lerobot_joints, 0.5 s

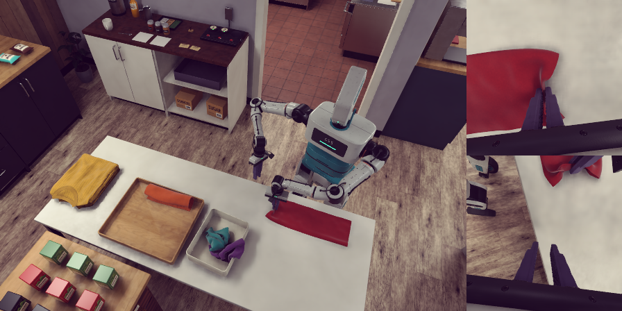R joints 8 73 -25 131 64 -75 -42, 358 -299 71, 21 13 -97, 98 -4 20, 26. L joints 72 -8 -96 65 75 -82 95, 430 -92 15, -1 3 -100, 35 -94 -3, 7. Torso joints 403. Base. Camera 1344 398 1721, -47 -43 -77, -67 74 -1
{"right_j1.pos": 8.3, "right_j2.pos": 73.3, "right_j3.pos": -24.8, "right_j4.pos": 130.8, "right_j5.pos": 63.7, "right_j6.pos": -75.0, "right_j7.pos": -42.0, "right_grip.pos": 20, "left_j1.pos": 72.0, "left_j2.pos": -7.9, "left_j3.pos": -95.9, "left_j4.pos": 64.9, "left_j5.pos": 75.2, "left_j6.pos": -81.6, "left_j7.pos": 95.3, "left_grip.pos": 5, "t1.pos": 403.4, "forward.pos": 0.0, "left.pos": 0.0, "turn_left.pos": 0.0}

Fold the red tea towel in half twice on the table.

{"right_j1.pos": 8.3, "right_j2.pos": 73.1, "right_j3.pos": -25.0, "right_j4.pos": 130.8, "right_j5.pos": 63.5, "right_j6.pos": -75.1, "right_j7.pos": -41.9, "right_grip.pos": 20, "left_j1.pos": 76.6, "left_j2.pos": 3.3, "left_j3.pos": -92.7, "left_j4.pos": 83.5, "left_j5.pos": 76.5, "left_j6.pos": -82.9, "left_j7.pos": 101.4, "left_grip.pos": 5, "t1.pos": 404.7, "forward.pos": 0.0, "left.pos": 0.0, "turn_left.pos": 0.0}
